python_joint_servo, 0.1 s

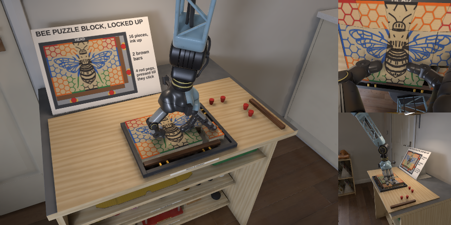R joints -16 47 -28 112 55 31 56, 692 -47 45, 10 7 -99, -32 -94 -10, 50, tips 0 -38 159, 30 125 156, 0 35 161, -30 129 153. Torso joints 504. Camera 263 371 591, 57 -54 -62, -68 -74 1
arm.servo_j([-0.280, 0.827, -0.494, 1.947, 0.959, 0.537, 0.984])
arm.gripper.move(0.050)
arm.move_thumb(0.000, -0.038, 0.159)
arm.move_index(0.030, 0.125, 0.156)
arm.move_middle(0.000, 0.035, 0.161)
arm.move_ring(-0.030, 0.129, 0.153)
torso.move(0.504)

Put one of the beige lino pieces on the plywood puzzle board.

arm.servo_j([-0.214, 0.809, -0.447, 1.964, 1.003, 0.533, 0.905])
arm.gripper.move(0.051)
arm.move_thumb(0.000, -0.038, 0.160)
arm.move_index(0.030, 0.124, 0.157)
arm.move_middle(0.000, 0.036, 0.161)
arm.move_ring(-0.030, 0.128, 0.154)
